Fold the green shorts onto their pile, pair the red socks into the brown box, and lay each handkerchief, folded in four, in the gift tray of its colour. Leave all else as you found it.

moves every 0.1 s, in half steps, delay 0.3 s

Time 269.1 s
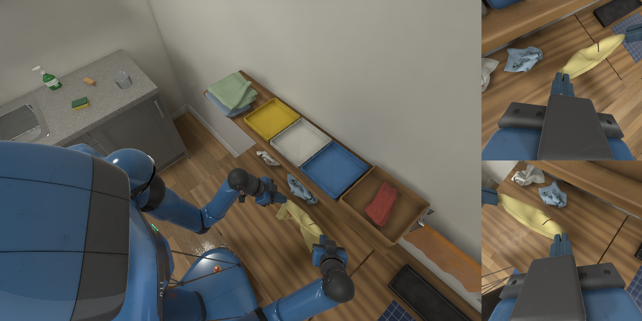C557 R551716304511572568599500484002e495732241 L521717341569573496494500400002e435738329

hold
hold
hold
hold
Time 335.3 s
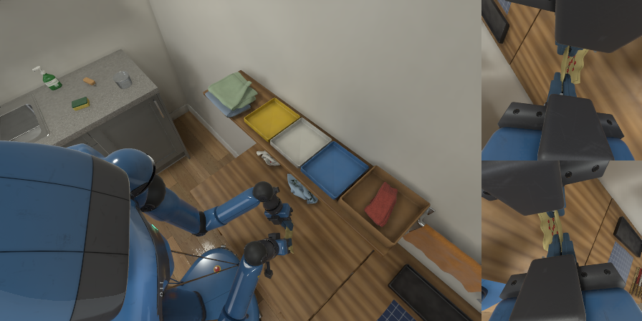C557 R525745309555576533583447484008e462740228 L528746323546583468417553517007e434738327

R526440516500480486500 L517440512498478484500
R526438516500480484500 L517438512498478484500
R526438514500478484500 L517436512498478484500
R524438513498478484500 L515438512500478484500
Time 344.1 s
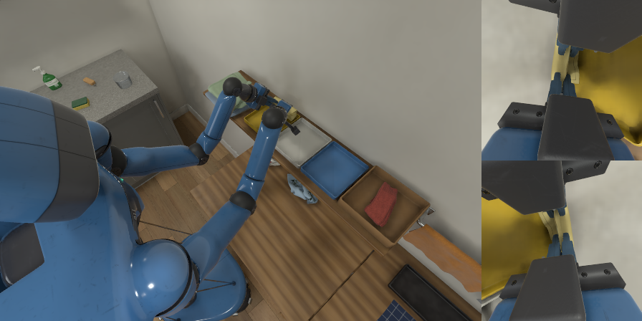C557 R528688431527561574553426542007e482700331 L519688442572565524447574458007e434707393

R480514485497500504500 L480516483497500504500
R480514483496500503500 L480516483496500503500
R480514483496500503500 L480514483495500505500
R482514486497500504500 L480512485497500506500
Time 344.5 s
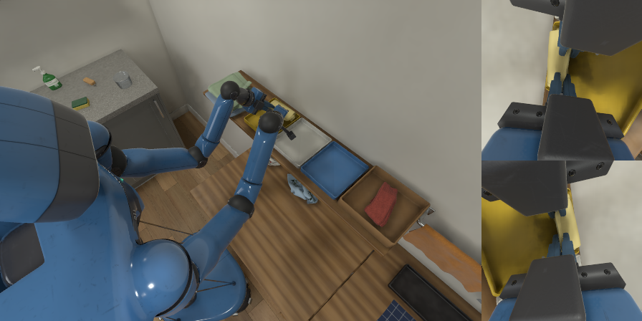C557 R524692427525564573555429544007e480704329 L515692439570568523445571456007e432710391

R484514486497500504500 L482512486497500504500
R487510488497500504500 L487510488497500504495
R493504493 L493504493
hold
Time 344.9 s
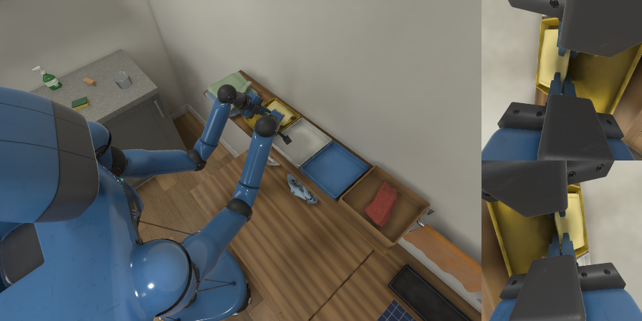C557 R519695424523566571557431545007e478707327 L511695435567571521443568454007e430713389

R498500500
L500500500
hold
hold
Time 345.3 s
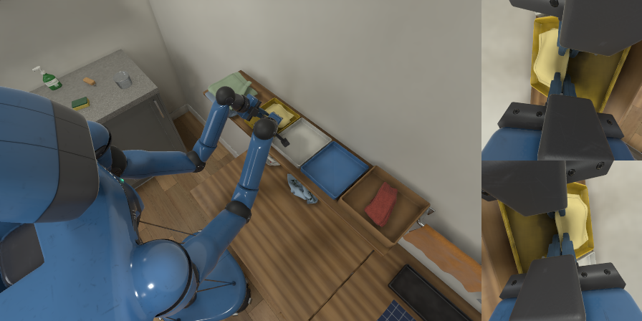C557 R518697422522567570558433546007e477709327 L509697433566572521442567453007e429714389

hold
hold
hold
hold
L498498500
hold
hold
hold
L500500500
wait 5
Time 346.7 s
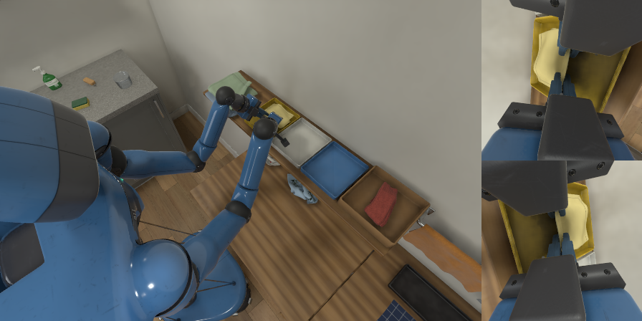C557 R518697422522568570558433546007e477709327 L509697434566572520442567453006e429714389

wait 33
R494500497 L494502497
R489502494 L489504494
R487504494 L487504494
R487502494498498500504 L487504494500500498514
L492502497500500498504
R496500497500500500515 L496500497498500500515
R498500498 L500498498
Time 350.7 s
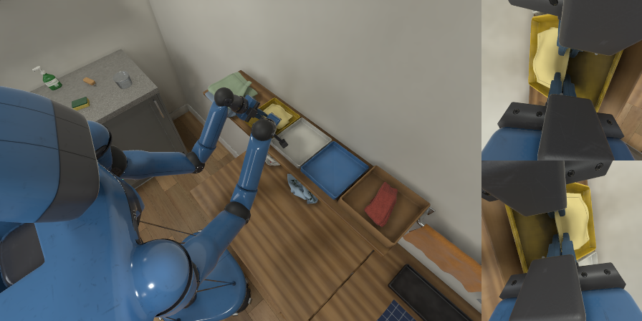C557 R516697422522567570558433546007e476710326 L507697433566572521442567453006e427716388

R500506500 L500496500
hold
L500502500500500502500
hold
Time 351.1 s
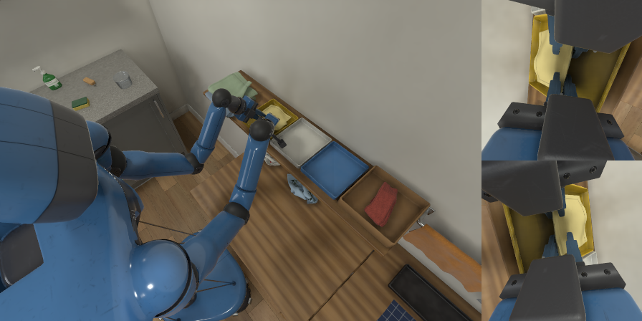C557 R514696421522567571557432546021e476710326 L506697432567571520443567453014e427716388

L498504500
R498504498 L496502497
R495502495 L493500495
R491496491 L487496490
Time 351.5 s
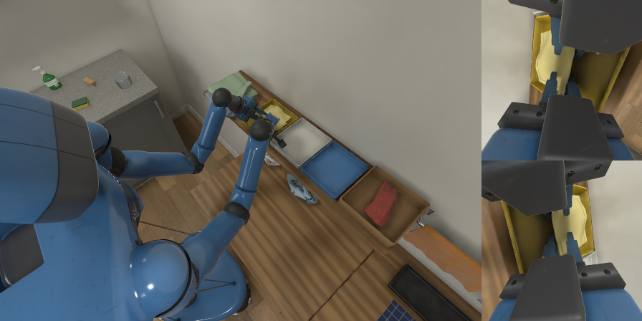C557 R514696421522567570557433546022e476710326 L506697432567571521443567453020e427716388

R485492488 L483490488
R482484486 L482484486
R480480481 L478480483502500498500
R480476481502500498500 L478478483503500496500
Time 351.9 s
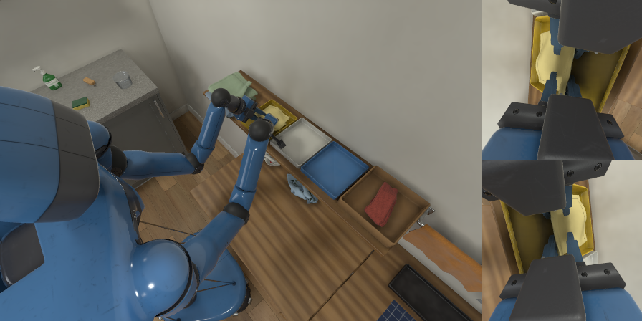C557 R513696420522568570558433547022e475710326 L505696431567572520442567453021e426717388

R482476482504500497500 L477476487503500496500
R484476480503500494500 L477474491503500496500
R487476478503500494500 L477474491503500496500
R487476478504500497500 L475476491505500495500
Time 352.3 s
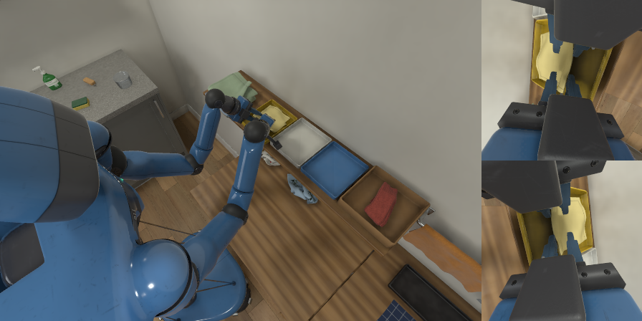C557 R509692416522567571557432546022e474711326 L500692428568571521443568454021e426717387

R487478476504500497500 L475478493505500495500
R487480472505500495500 L472480494505500495500
R489482472505500493500 L470482496505500495500
R490482470505500493500 L470486496505500495500
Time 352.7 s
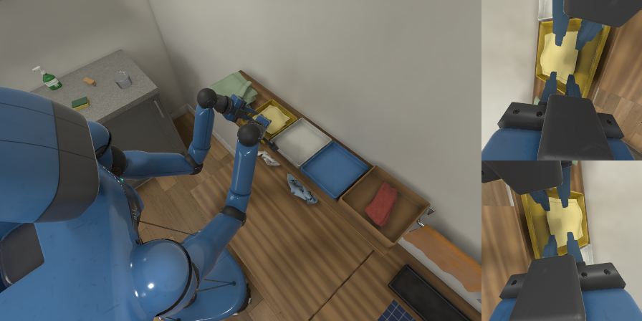C557 R506687412525564573555429544022e472713325 L495687426570568523446571456021e425718388

R492484471505500493500 L470488498505500493500
R493488473505500495500 L472488500505500495500
R495492477503500496500 L478490501504500497500
R498496484503500496500 L484494500503500496500
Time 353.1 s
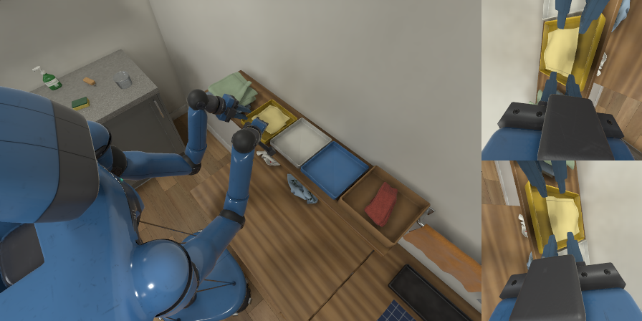C557 R504682405528560575551425541022e471715323 L489683425573564526449575458021e422719388

R499498490 L490498501
hold
L498498500
hold
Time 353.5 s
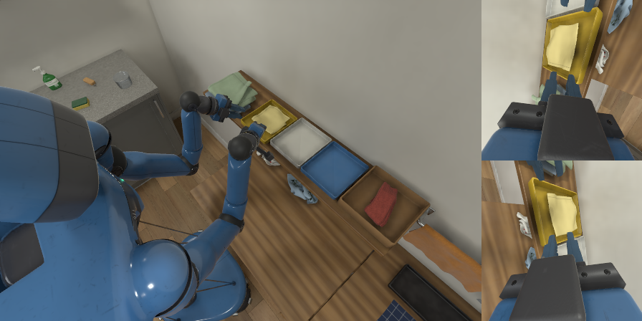C557 R503681400530557577548422539022e470717320 L484681425575560528452578461021e419721389

hold
R495506489502504502500 L490506497498500500500
R491514477501508506500 L479516491494496497500
R485526462502512512500 L463526487490492497500
R481536447504516517500 L450534481488490496500
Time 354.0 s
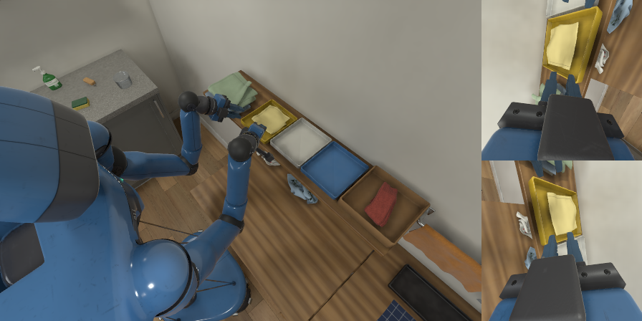C557 R503681400530556577548421539022e470718320 L483681425575560528452578461021e419721389

R479542441504518519500 L444542479484488498500
R479546441503520521503 L446546479482488498503
R484546450505522523500 L456546484480488495500
R493542461505522523500 L467544490480486495500
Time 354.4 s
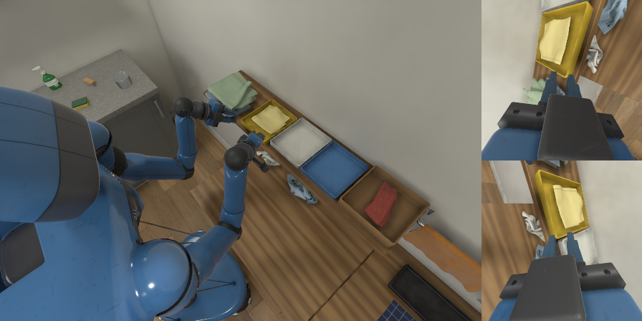C557 R500686392532557575558425532022e467723314 L476686422575560528456577453021e412726385

R500540472505522523500 L479542493478484497500
R503538478505522523500 L486540496474482499500
R503536480505520523500 L490536497474482499500
R502534482505520523500 L490532497474482499500
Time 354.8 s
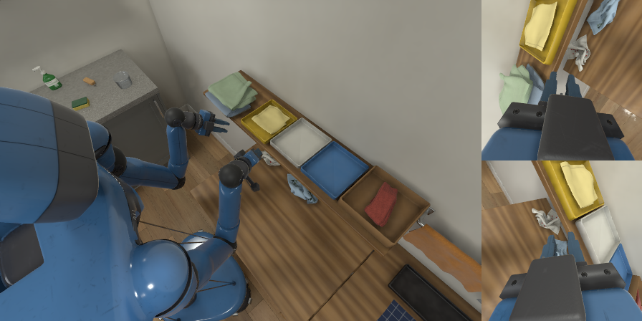C557 R497696381534560572574435519025e462730303 L466696419574561526464570439024e401733377

R502530484507520523500 L490530497474482499500
R500530484507520523500 L490530497474482497500
R500530484505520521500 L492528497474482497500
R500530486505520521500 L492528497474482499500
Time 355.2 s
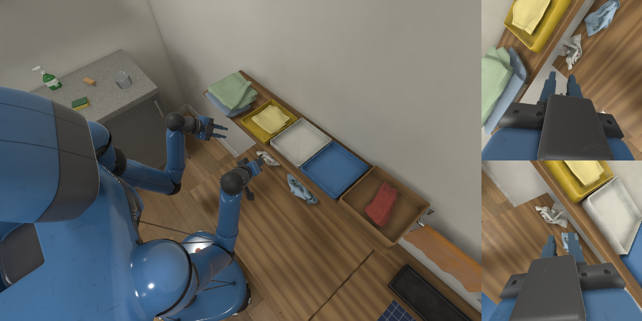C557 R497704376535563569586449504025e459734296 L463704418572565524475557422024e396735372

R502530488507520523500 L492528499474482499500
R502530488507520523500 L494530497474482497500
R502532488505520523500 L494532497474482497500
R503532490505520523500 L494532497474482497500
